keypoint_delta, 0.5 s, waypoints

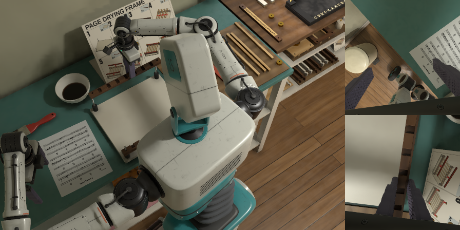R -198 1294 1058, 0 100 0, -55 0 84, 21. L -458 1224 542, 0 100 0, -2 0 100, 128. Base. Camera 1438, -1 84 55, 100 2 0

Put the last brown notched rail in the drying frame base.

R493505497493499508503499492 L500500500501499500501500500 B500500500
